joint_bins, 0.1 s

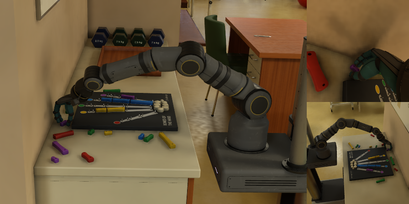R joints -15 50 -28 67 -6 31 41, 679 -73 14, 8 -6 -100, 82 -56 9, 26, tips 13 20 105, 18 59 105, 3 59 105. Torso joints 513. Base. Camera 466 1422 658, -6 -93 -35, -100 5 4

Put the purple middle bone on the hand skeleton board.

128 128 128 128 128 128 128 63 128 132 128 128 124 128 128 125 128 128 128 128 128
